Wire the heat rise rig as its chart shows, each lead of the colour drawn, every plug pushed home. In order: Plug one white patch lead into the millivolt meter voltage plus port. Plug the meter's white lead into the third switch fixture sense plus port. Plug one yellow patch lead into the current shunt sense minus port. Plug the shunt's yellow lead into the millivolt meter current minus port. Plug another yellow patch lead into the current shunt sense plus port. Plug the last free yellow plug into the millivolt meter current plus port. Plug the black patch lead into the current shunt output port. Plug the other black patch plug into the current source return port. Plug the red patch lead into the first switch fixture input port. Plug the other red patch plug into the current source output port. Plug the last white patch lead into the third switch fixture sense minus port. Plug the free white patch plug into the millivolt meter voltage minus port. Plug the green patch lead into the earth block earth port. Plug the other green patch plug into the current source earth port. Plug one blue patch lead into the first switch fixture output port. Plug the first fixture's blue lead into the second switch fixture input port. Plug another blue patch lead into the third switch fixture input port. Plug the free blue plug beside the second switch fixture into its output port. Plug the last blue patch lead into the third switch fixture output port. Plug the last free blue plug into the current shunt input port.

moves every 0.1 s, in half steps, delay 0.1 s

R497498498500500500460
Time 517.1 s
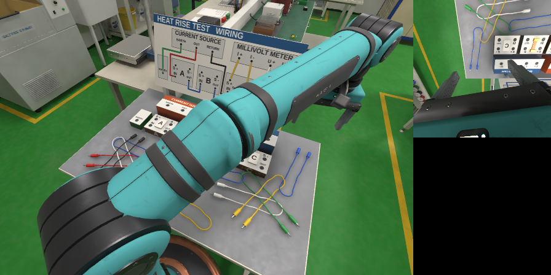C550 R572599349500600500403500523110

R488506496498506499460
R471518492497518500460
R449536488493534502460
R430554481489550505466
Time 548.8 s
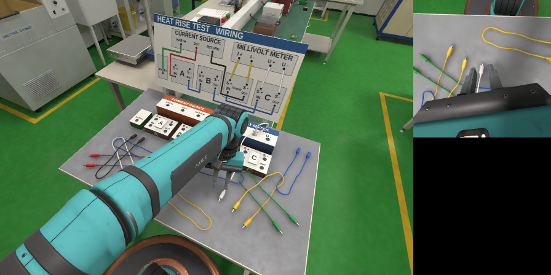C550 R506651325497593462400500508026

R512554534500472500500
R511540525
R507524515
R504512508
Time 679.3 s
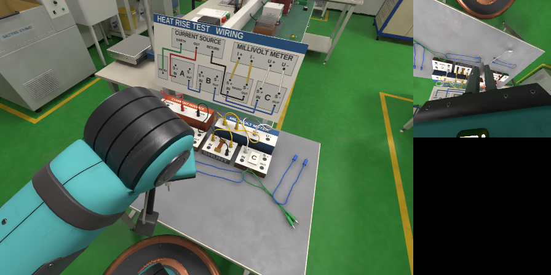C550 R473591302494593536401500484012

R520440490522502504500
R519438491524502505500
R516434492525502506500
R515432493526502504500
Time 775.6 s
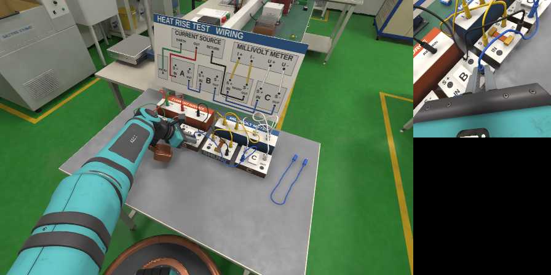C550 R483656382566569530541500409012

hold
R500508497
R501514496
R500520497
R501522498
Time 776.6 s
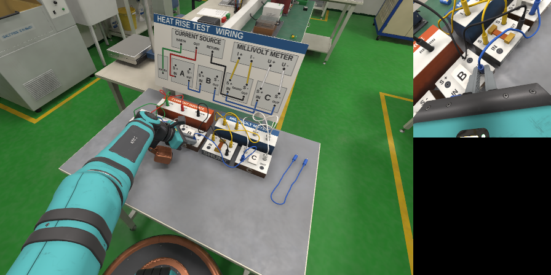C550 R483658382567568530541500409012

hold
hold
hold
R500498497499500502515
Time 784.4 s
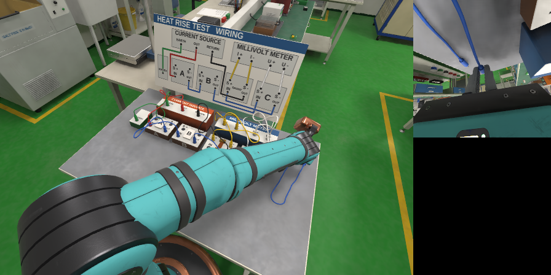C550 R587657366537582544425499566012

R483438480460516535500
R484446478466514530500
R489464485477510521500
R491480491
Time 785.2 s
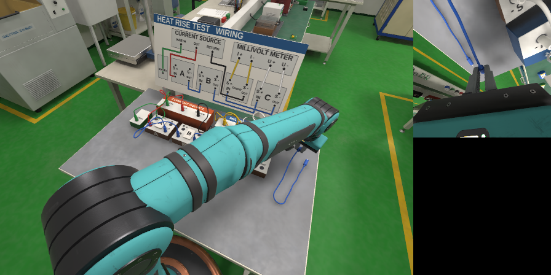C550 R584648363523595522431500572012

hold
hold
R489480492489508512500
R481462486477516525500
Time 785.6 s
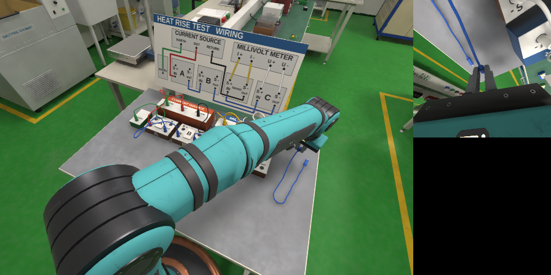C550 R584647363521595521431500573012

R473446480467526538500
R469438478464532546500
R466434472463538550500
R460434471467542552500
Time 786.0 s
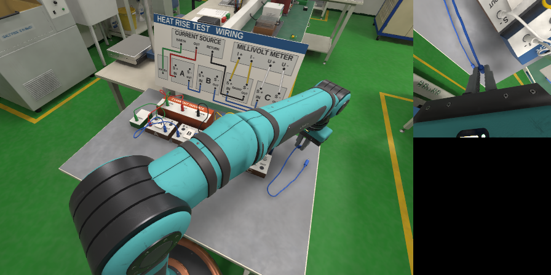C550 R580639359501600502444499583012

R457438471469546552500
R454444469475550551500
R451448469482554549500
R448454469486556547500
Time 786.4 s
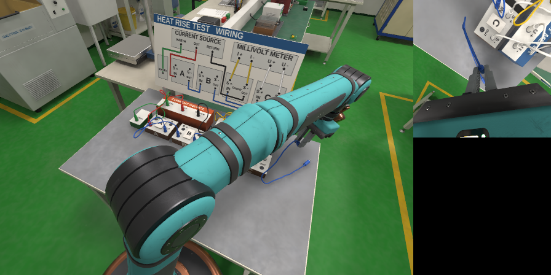C550 R573630355472596491468499595012

R444460469490560545500
R441470469494562542500
R438482470499564539500
R434494472502566534500
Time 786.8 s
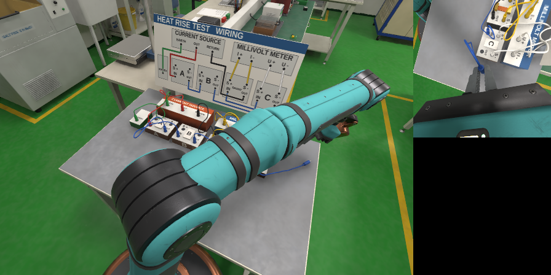C550 R564625350450586501502500600012

R436508476505568531500
R438522480507570525500
R447536484507572520500
R455546490509572519500
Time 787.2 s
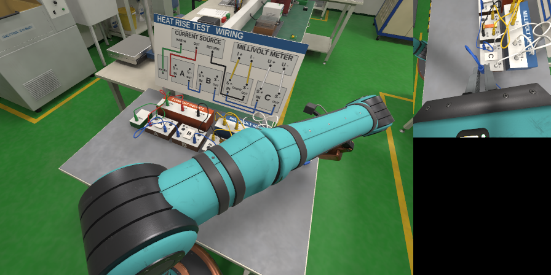C550 R554628347442577525539500592012

R464554496509572514500
R473560500509572511500
R479564505509572509500
R486568509508570506500
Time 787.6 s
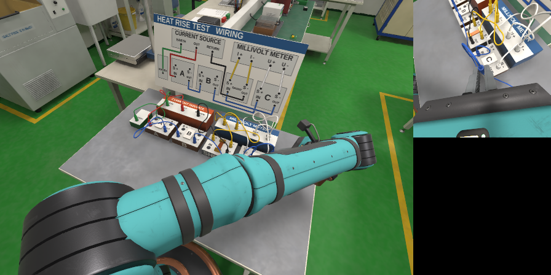C550 R549637347451571551572500569012

R491572513505554504500
R493572512502536501500
R496560509
R496540505
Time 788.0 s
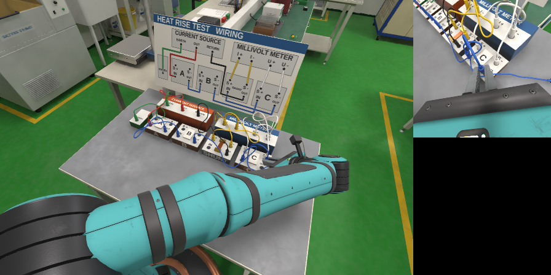C550 R549649349464569563587501549012

R496520502
R497508500501500498500
hold
R498498499
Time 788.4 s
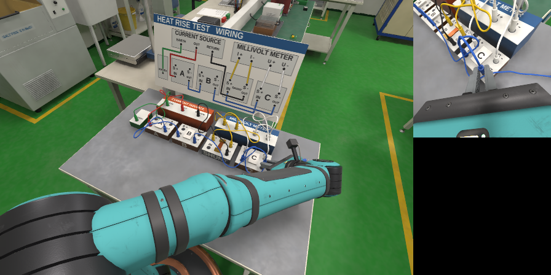C550 R548652350465569563587500549012

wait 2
R497502500
R496510502
R497512500
R497512500
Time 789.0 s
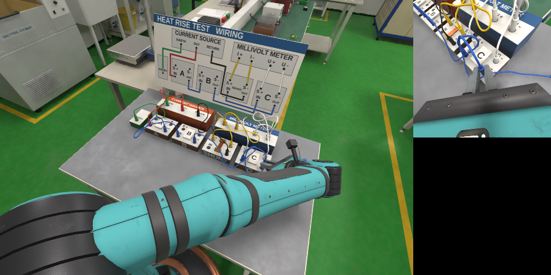C550 R548653350465569563587500549012

R498508499
R496506499
R497504500
R500504500
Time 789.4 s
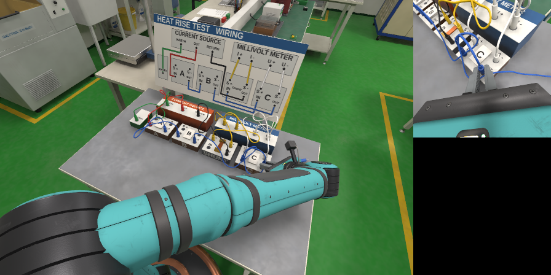C550 R548655350465569564587500549012

R500504500
R498504499
hold
hold
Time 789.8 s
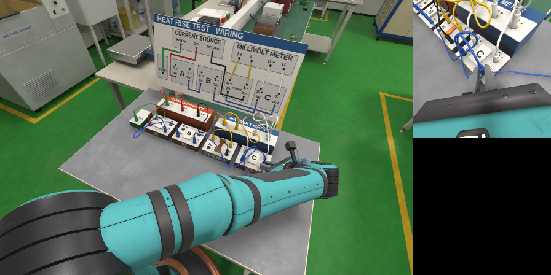C550 R548655350464569563587500549012

R498500499
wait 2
R498508499
R498514499
R498520499
R497522498
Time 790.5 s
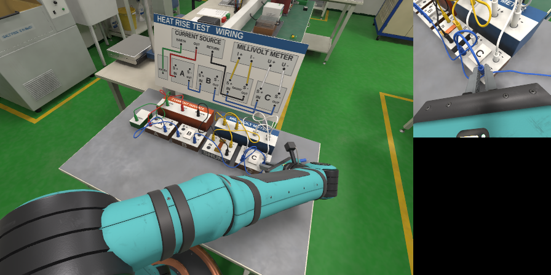C550 R548656350464568564587500549012

R497520498
R497512498
R497506498
R497498498
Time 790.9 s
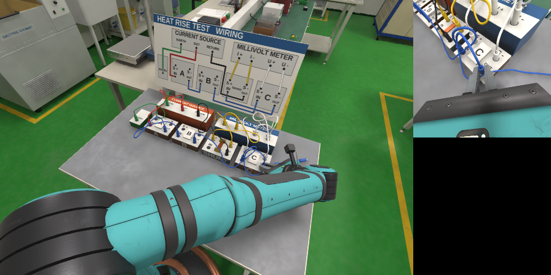C550 R548658350464568565587500549012

hold
hold
hold
R497498498498500499514
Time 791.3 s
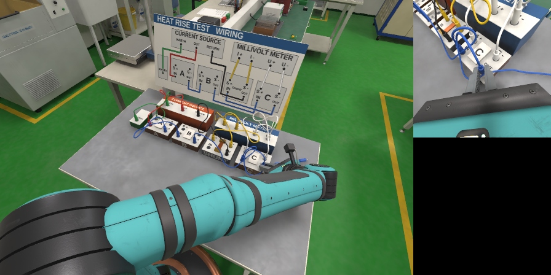C550 R548658350465569564587500549012

hold
hold
R498496499
R504486491
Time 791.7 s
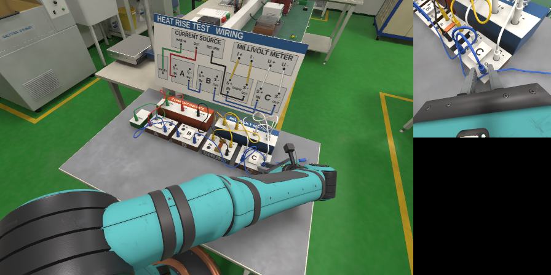C550 R548658350465569563587500549026

R510468475
R524440450
R536410427498498499500
R537392413494486495500
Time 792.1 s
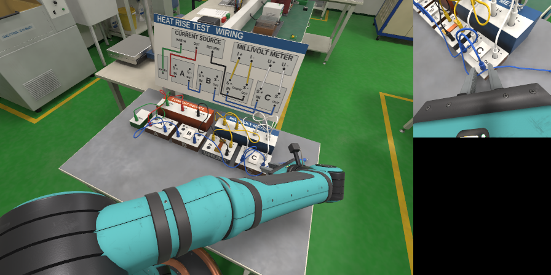C550 R551652346465569563587500549026

R525388412485466489500
R517400423481448486500
R519420440479436485500
R530444462482430484500
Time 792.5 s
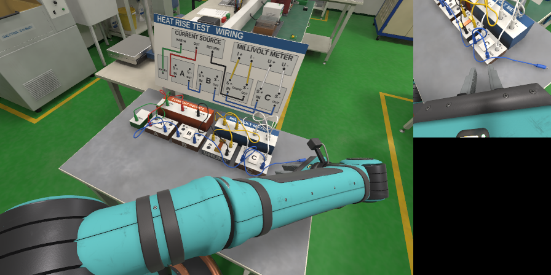C550 R556634331457577548574499567026

R541470485486426485500
R545490506489424487500
R544504517492424487500
R540508524495424489500
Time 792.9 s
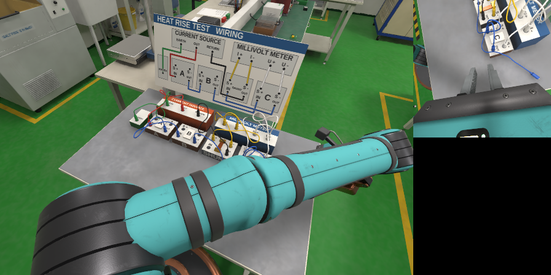C550 R563631330449583523541500591026

R534510525498424489500
R530510524498424489500
R525512523500424490500
R522512521500424490500
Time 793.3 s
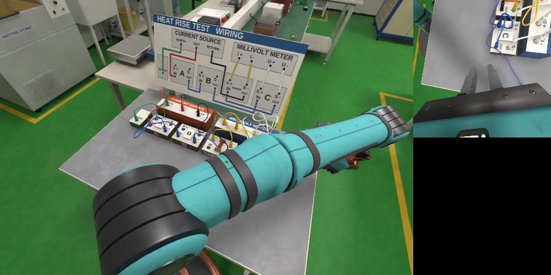C550 R568633334450587500500500600026

R520512520500424493500
R520510520502424494500
R520512520502424494500
R519512519502424494500
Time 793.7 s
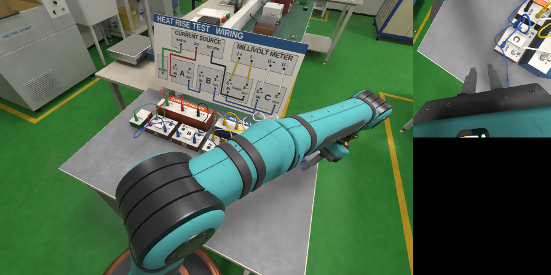C550 R572636338457588481458500591026

R519510519505424494500
R517510517504426495500
R517510517505426496500
R515510516505424496500
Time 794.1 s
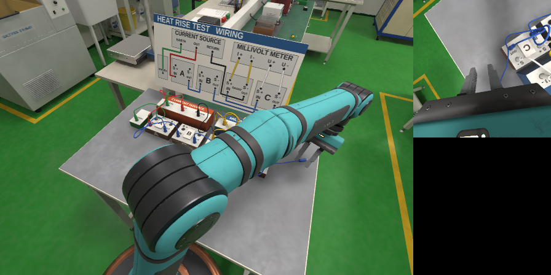C550 R575638341471590467424500566026

R514510518505424496500
R513510517504424498500
R511510518504424498500
R511512518504424498500
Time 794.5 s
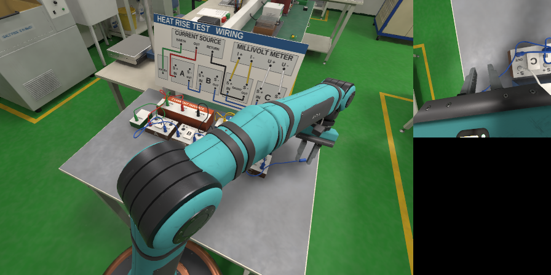C550 R578640344488591461404499528026

R511512518504424498500
R513512517504424498500
R514510515503424500500
R511510515503424500500
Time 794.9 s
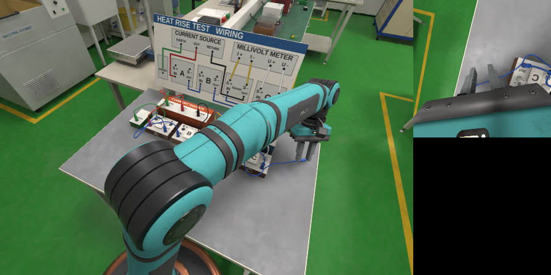C550 R580642347505592461401500486026

R513512517503424500500
R511512515503424500500
R509512514503424500500
R509512514503424502500
